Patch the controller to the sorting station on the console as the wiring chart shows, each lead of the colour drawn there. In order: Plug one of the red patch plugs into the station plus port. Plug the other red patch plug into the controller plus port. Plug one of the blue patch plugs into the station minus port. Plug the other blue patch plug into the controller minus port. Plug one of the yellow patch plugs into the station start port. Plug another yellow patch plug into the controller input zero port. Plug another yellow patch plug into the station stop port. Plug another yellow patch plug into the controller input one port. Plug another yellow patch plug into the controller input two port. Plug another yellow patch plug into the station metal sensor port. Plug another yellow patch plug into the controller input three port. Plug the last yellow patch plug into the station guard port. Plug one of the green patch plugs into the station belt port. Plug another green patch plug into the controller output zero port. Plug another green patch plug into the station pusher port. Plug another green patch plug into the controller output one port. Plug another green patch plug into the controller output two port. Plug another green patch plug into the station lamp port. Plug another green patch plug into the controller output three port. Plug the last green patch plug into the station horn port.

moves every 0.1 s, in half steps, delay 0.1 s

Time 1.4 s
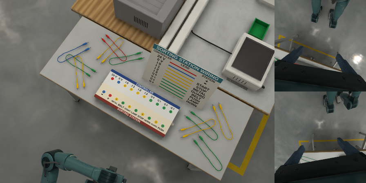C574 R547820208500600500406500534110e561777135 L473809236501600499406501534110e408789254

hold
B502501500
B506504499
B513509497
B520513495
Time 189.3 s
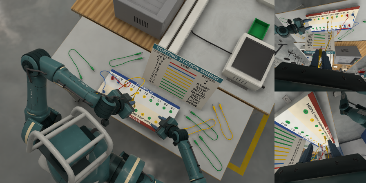C574 R527832305454577545430500429050e568777209 L496753313541586531438501579010e411706337

hold
hold
hold
hold
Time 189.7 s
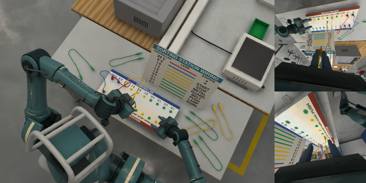C574 R527832305454577545430500429050e568777209 L496753313541586531438501579010e411706337

hold
hold
hold
hold
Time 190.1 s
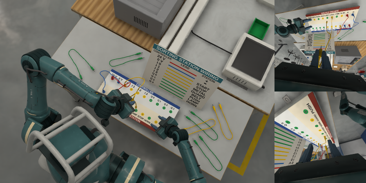C574 R527832305454577545430500429050e568777209 L496753313541586531438501579010e411706337

hold
hold
hold
hold
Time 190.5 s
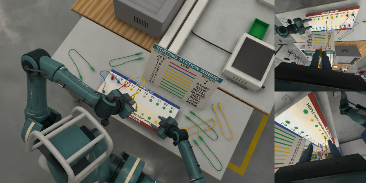C574 R527832305454577545430500429050e568777209 L496753313541586531438501579010e411706337

hold
hold
hold
hold
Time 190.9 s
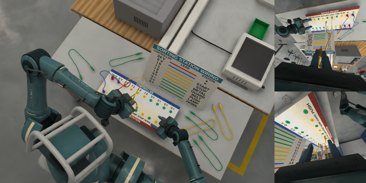C574 R527832305454577545430500429050e568777209 L496753313541586531438501579010e411706337

hold
hold
hold
hold
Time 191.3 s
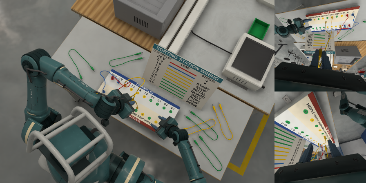C574 R527832305454577545430500429050e568777209 L496753313541586531438501579010e411706337

hold
hold
hold
hold
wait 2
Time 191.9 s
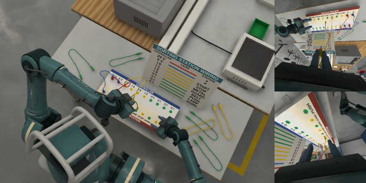C574 R527832305454577545430500429050e568777209 L496753313541586531438501579010e411706337

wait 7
R499500502500500500483
R494502504
R488502510500498500500
R478506519500496500500
R470508527500496500500
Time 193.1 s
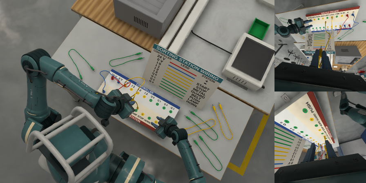C574 R526833306454577545430500428033e568778210 L496753313541586531438500579010e411706337

R465510530500496500500
R463512529500496500500
R461512530500496500500
R460510532500494500500
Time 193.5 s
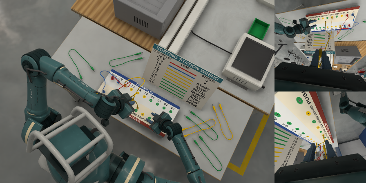C574 R518835312452577543433500426033e569785218 L496753313541586531438500579010e411706337

R461510530
R462510528502496501500
R466508528
R471504525500498500500
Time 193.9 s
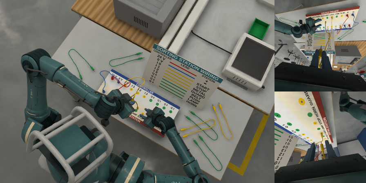C574 R510837319451576541435500424033e568792228 L496753313541586531438500579010e411706337

R474500524
R477500521
R482500514
R488500508
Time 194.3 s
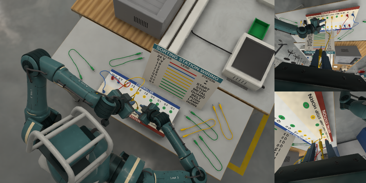C574 R503838324450577541436500423033e567797236 L496753313541586531438500579010e411706337

hold
hold
hold
R500500500500500500467
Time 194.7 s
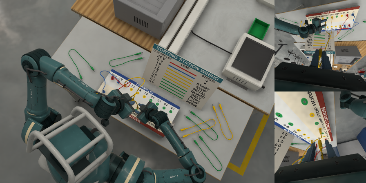C574 R502838325450576541436500423033e567797237 L496753313541586531438501579010e411706337

hold
hold
hold
hold
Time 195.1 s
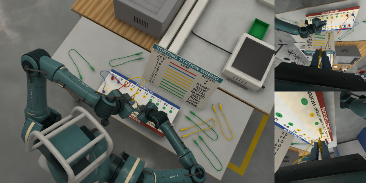C574 R502838325450577541436500423011e567797237 L496753313541586531438501579010e411706337

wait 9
R503502503500498500500 L499506502
R506504507500496500500 L499514504500502500500
R511510515500494500500 L497526503
R516514521500490500500 L496538505500504500500
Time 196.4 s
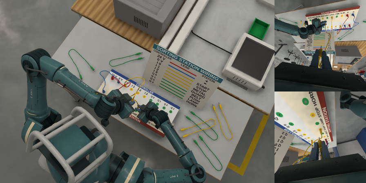C574 R503838326450577540437500422011e567797238 L496754313541586531439501579010e411707338

R522520527501486498500 L495550507501504498500
R528524534501484498500 L493560508501506498500e496514516
R531526537499484497500 L492568510501506498500e497516518
R531524537499484497500 L491576512500506500500e502520522
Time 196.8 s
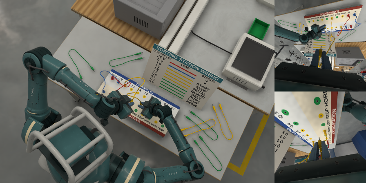C574 R508843333446577534446500416011e565799245 L495767315543585530442501582010e410711342

R524526537501484498500 L491578512500506500500e505524521
R516526538500486500500 L491576512501506498500e507524522
R507524539500490500500 L492576510501506498500e509526521
R496522539501494498500 L490576509501508498500e512526519
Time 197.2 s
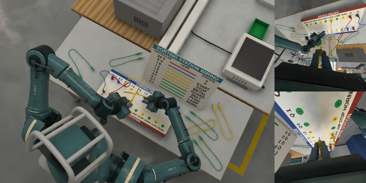C574 R513848341443577528456500410011e561802254 L493784317545585528446501584010e412716347

R485522539 L488572510501508498500
R479518539 L486566514500508500500
R474514535 L483562517500510500500
R473512531500500500500 L480556518500510500500
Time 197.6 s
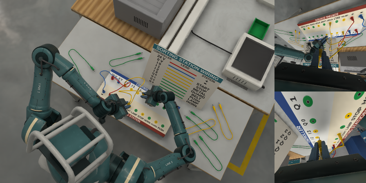C574 R510853348443578527458500409011e558804261 L491797319547584526450501587010e413721350

R474510524e485500529 L478550517500512500500
R475508521 L475546521500512500500
R477506517 L475544521500512500500e473528522
R474506513 L476544519500514500500e473528520
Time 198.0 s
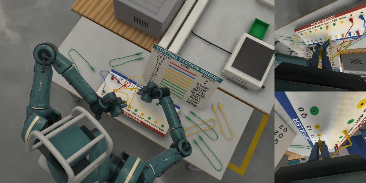C574 R504855354443578527458500409011e554805267 L486809324549584522458501591010e410729356

R475504514 L476542519500514500500e470530518
R475504514 L474542522500512500500e465532519
R475504514 L477540521500512500500e466532517
R477502515 L480538520500512500500e471528515
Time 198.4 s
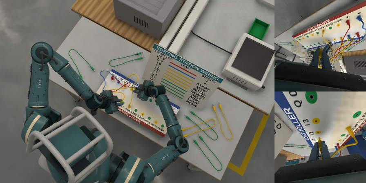C574 R498856357443578526458500409011e551806271 L480818328551584517467501595010e403735361

R482502513 L481532516502510501500e477522510
R486502510 L485526511502506501500e480518507
R490502505 L491518507500504500500e488514504
R492500503 L496510505
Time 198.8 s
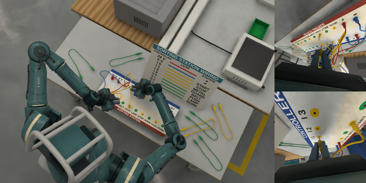C574 R494857360443578527458500409011e548807274 L476826331552584514475500597010e397740363

L499504504500502500500
hold
L500500500
hold
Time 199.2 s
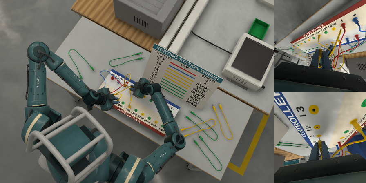C574 R493857360443578527458500409011e548807275 L476827332553584513476500597010e396741363

hold
R499504502
R497506501
R497506501
R500506500
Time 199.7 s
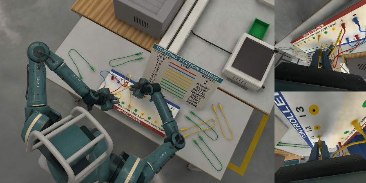C574 R493858360443578527458500409011e547807275 L476827332553584513476501597010e396741363

R502508501
R502508501
R500508500
R501510498
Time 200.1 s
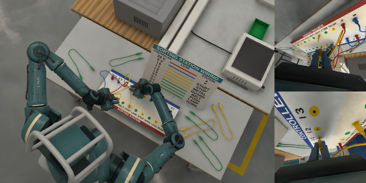C574 R493859360443577527458500409011e547808275 L475827332553584513476500597010e396741363

hold
L500500500
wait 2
R500508500
R500510500
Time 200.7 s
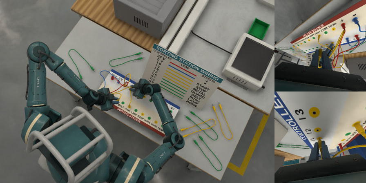C574 R493859360443577527458501409011e547808275 L475827332553584513476501597010e396741364

R501512498
R501514498
R501516498
R501518498
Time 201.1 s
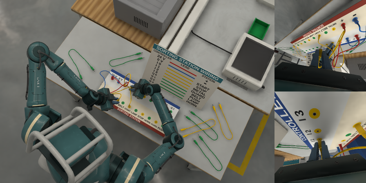C574 R493860360442577527458501409011e546808274 L475827332553584513476500597010e396741363

R501520498
R501522498
hold
hold
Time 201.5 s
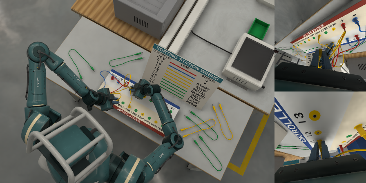C574 R493861360442577527458501409011e546809274 L475827332553584513476500597010e396741364

hold
R501512498
R501508498
R500504500
R500498500
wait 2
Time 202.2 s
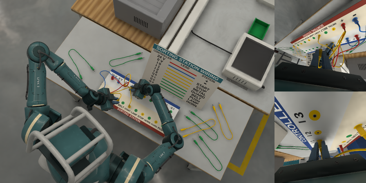C574 R493861360443577527458500409011e546809275 L475827332553584513476501597010e396741363

hold
R500500500500500500519
hold
R501500498
hold
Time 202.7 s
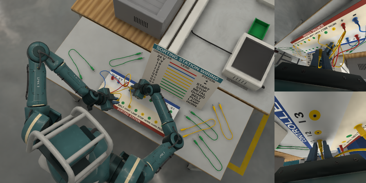C574 R493861360443577527458500409023e546809275 L476827332553584513476500597010e396741363

hold
hold
R505498498498500499500 L505498498500498500500
R515496495497500497500 L509496493501496498500
R526492488495500492500 L515492489501494496500
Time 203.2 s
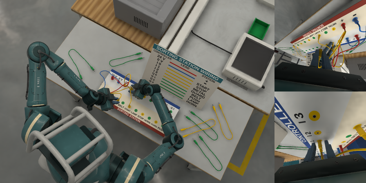C574 R493861360443578526458500409030e546809274 L476827332553584513476501597010e397741363

R532492482494500487500 L521490484501492496500
R537494482493500485500 L523490483501492496500
R538496484490500481500 L525490484501492496500
R535496486489500479500 L523490485501490496500
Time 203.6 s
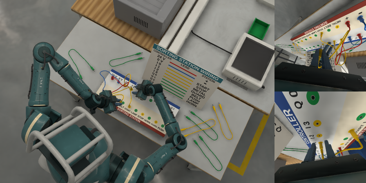C574 R500860357450583523458500409030e550805273 L480825329554583516471500596010e403743364

R535496486489500479500 L521490484501490496500
R535496486491500479500 L522488483501492496500e535498492
R535496486491500479500e510472508 L523490483501492496500e536496490
R535496486489500479500 L523490483502492494500e538500491
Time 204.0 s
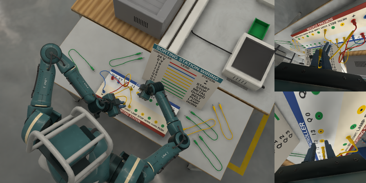C574 R508859354464592517458500409030e552801274 L485823325555581521464500593010e410743362

R537496486489500479500 L525492484500490494500e540504490
R537496486489500479500 L532500484502490494500
R539492487489500479500 L541506481502488494500
R540492485491500479500 L548512480503488493500
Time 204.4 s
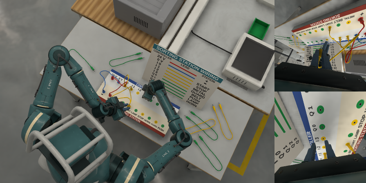C574 R517858351481598508458500409030e554794277 L492822321556578527456500590010e423745359

R539490487492500482500 L551514479505488493500
R542492486492500486500 L553516479505486493500e568524468
R544492485495500490500 L552518481505486493500e564524467
R548492482 L544526485505488493500e554530471
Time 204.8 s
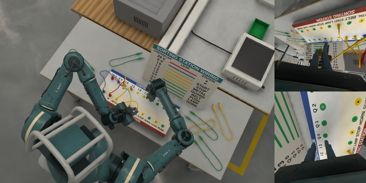C574 R524856348492600503458500409030e555792277 L502824317557575534448500586010e435750355

R549490482499500497500 L532534489503490493500e544536474
R548490482497500497500 L520546499505492493500e530540483
R547488484 L508554507504494495500e523542485
R547490484 L503558510504494495500
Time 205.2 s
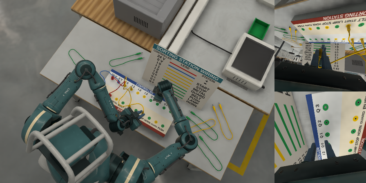C574 R535854345496600502458500409030e559789272 L510832315557571541442500581010e445757350

R547490484499500497500 L503558510503494497500
R547492484 L503560510503494497500e500566500
R549490484499500497500 L503556510503494497500e496572500
R549490482499500497500 L498548510503496497500e491564501
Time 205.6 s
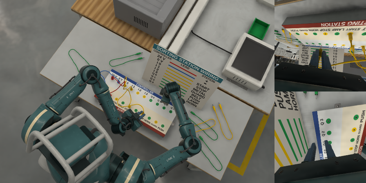C574 R545852341497600501458500409030e562787268 L511845318557568546438499578010e447769348

R548488480499500497500 L500538506501498498500e486554503
R548488482499500497500 L500530506e489538502
R543492482499500497500 L500526506e494522498
R533494487 L502520505
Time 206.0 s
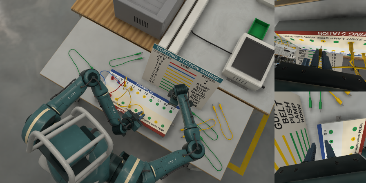C574 R556849337499600500458500409030e565785263 L510854319557567548436499577010e445781348

R523494491 L504512501
R510498497
R504498500 L500500500
hold
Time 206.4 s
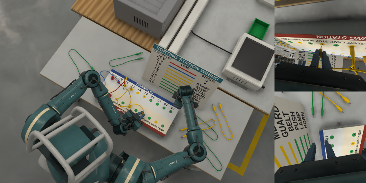C574 R561848335500600500458500409030e566784261 L511857320557567548436499577010e444782348

hold
L497504501
L494508504
L495508502
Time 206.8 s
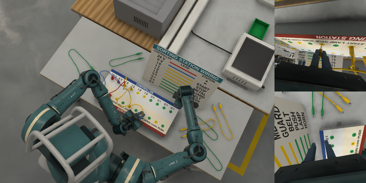C574 R561848335500600500458500409030e566784261 L511857320557567548436500577010e444782348

L497506501
L500506500
L500506500
L500508500
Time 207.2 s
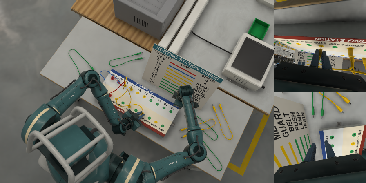C574 R561848335500600500458500409030e566784261 L510858320557567548436500577010e444783348

L499510502
hold
hold
hold
